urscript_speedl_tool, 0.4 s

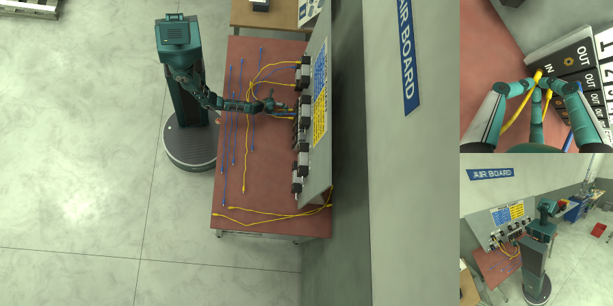R 402 2074 947, 95 31 -8, 8 -48 -87, 9, tips 0 -13 153, 11 6 152, -11 6 153. Base. Camera 2122, 3 95 30, 100 -3 0

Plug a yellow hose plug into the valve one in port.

speedl(in_tool([-0.001, 0.000, 0.001, -0.01, 0.02, 0.01]), a=5)
rq_move(255)
set_thumb([0.000, 0.028, -0.015])
set_index([-0.031, -0.018, -0.018])
set_middle([0.033, -0.017, -0.021])
set_base([0.000, 0.000, 0.000])
